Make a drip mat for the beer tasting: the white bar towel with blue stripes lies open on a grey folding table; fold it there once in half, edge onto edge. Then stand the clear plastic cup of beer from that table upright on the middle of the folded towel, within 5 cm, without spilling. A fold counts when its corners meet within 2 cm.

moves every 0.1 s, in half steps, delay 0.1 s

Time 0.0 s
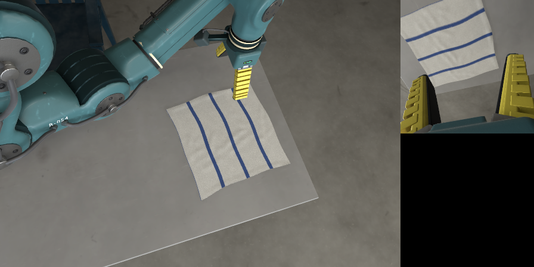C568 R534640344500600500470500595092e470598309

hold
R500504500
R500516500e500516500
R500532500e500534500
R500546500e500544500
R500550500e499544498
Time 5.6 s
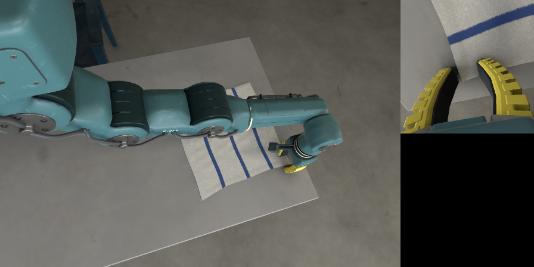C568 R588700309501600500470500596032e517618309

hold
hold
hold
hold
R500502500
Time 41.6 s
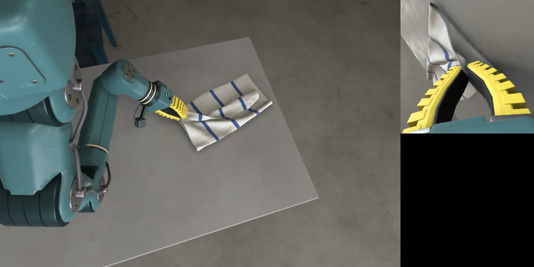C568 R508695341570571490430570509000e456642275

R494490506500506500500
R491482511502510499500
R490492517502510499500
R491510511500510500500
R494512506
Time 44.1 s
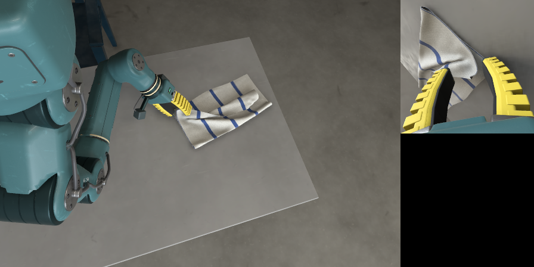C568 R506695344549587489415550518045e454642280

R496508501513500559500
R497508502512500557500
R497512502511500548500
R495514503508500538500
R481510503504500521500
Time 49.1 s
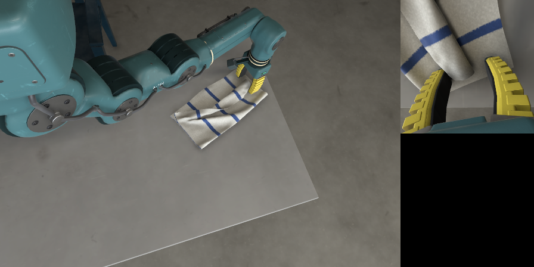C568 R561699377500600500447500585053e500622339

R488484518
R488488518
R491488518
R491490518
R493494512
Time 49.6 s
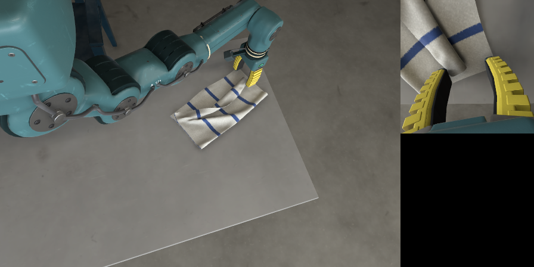C568 R558695382500600500447500585053e498621340

hold
hold
R494504509
R488508518
R486508522
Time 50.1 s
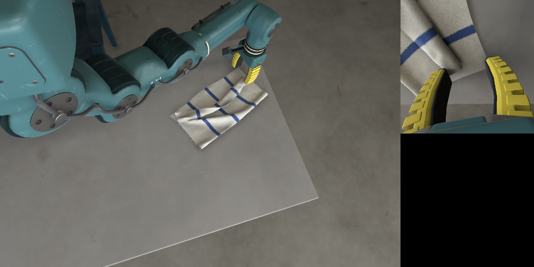C568 R557696384500600500447500585053e498621341

R489504519
R494502513
hold
hold
hold
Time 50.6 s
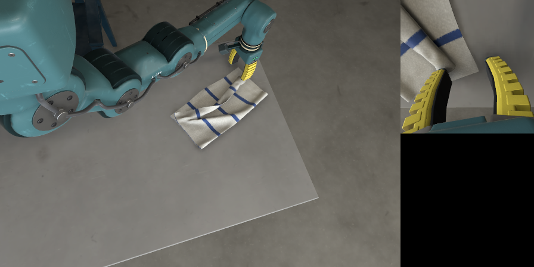C568 R555697387500600500447500585053e497620344

R498476497500500500491
R493454490
R482456462500496500500
R467470433500492500500
R456486414498488501500
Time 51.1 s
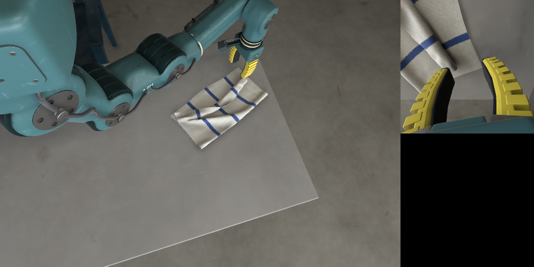C568 R552688382500600500446500584044e493623339

R455496412498486501500
R457500411498486501500
R458504412498486501500
R468526435
R480548460499496503500
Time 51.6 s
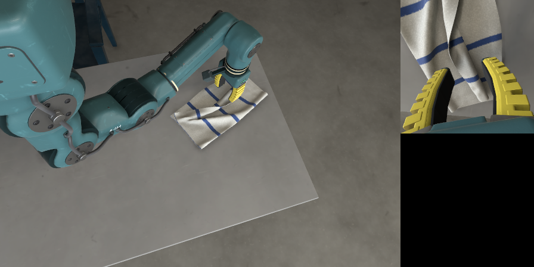C568 R541688359501600500436500577044e479635319

R491546482
R497532495
R500516500
hold
hold
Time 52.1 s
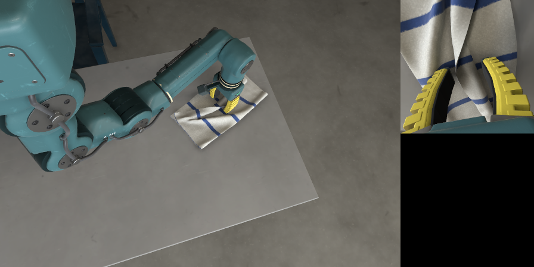C568 R539697356500600500435500576044e476638316

R500504500500500500460
R500506500500500500460
R500506500500500500460
R500502500500500500467
hold
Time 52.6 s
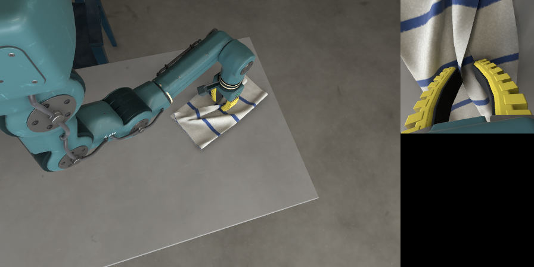C568 R539698355500600500435500576013e476638316

hold
hold
hold
hold
hold
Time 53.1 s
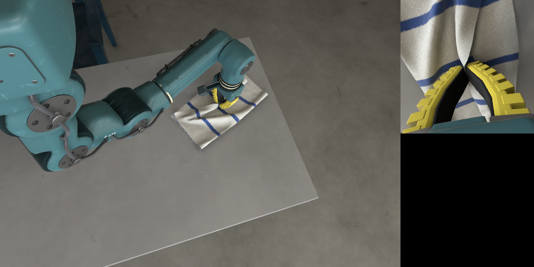C568 R539698356500600500435500576000e476638316

hold
R496482505491500489500
R492462510479500480500
R490460517471500474500
R490468521463500470500
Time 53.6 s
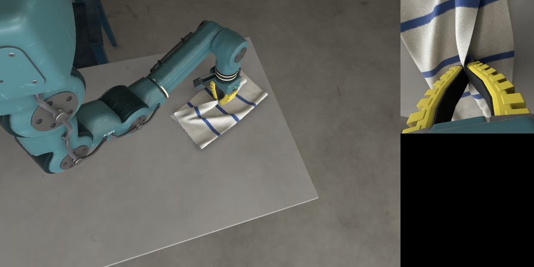C568 R538692357509599490436513575000e474638317

R486482529462500468500
R481496532462500468500
R481508529461500466500
R484516530463500467500
R483524528471500474500
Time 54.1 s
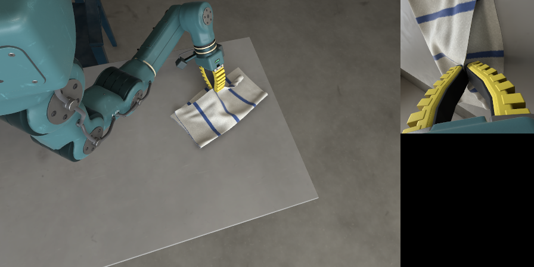C568 R534690365537582456447558562000e471637328

R484526523479500480500
R492516513491500489500
R497506502
R501502497
hold
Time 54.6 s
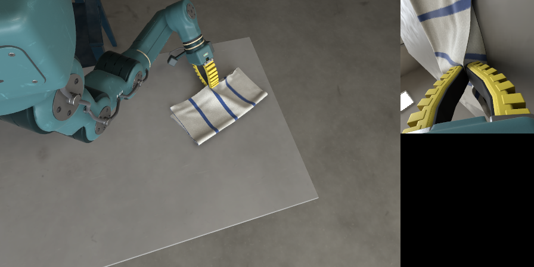C568 R531694369546570446455571554000e470636337

hold
hold
hold
R497502495494496506500
R493502490489494512500
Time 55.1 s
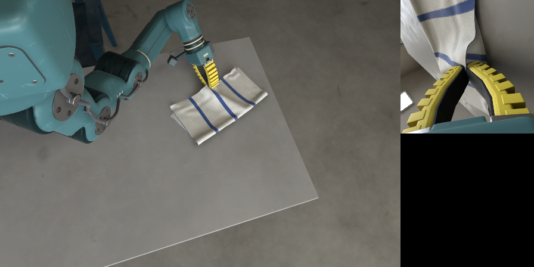C568 R531694369546570446454571553000e470636337

R492502491488492515500
R493502493488492515500
R492504488488492515500
R493502490490494514500
R496502493493496507500
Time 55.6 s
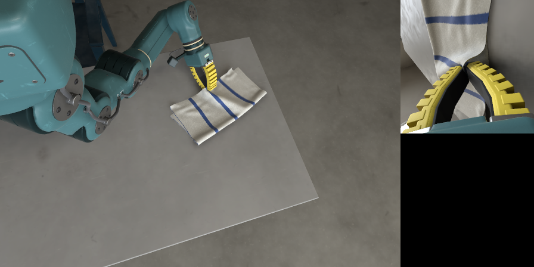C568 R529695366541570442441569542000e470635338

hold
R499500498
hold
hold
hold
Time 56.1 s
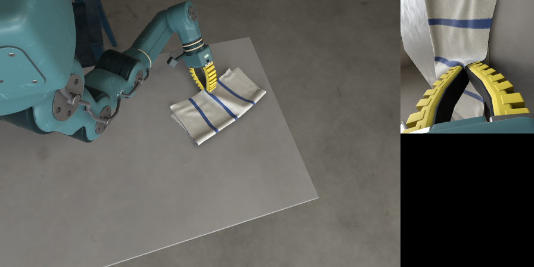C568 R528695366540570441439569539000e471635338

hold
R500500500500500500518
R502496499
R499488503501502502500
R492474517503504501500
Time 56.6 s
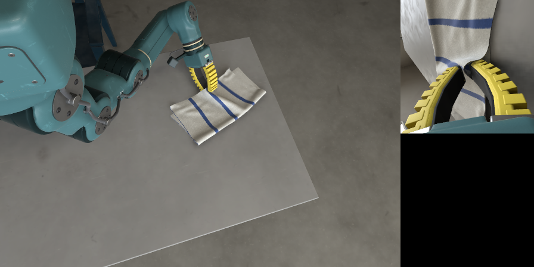C568 R529695366540570441439568540017e471635338

R488464532507508500500
R498466540521522503500
R516476538532536505500
R528484532539544505500
R531490528539544505500
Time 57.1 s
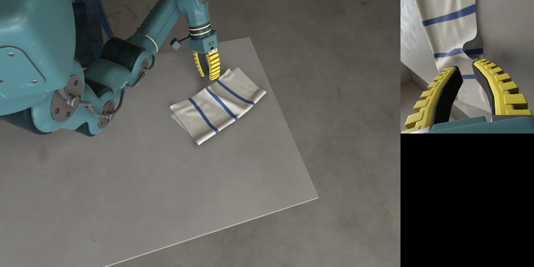C568 R529687374527581448448558563019e473630342

R531494525539544505500
R532496527541544507500
R532500527542544505500
R532508527541544504500
R533514524539544505500
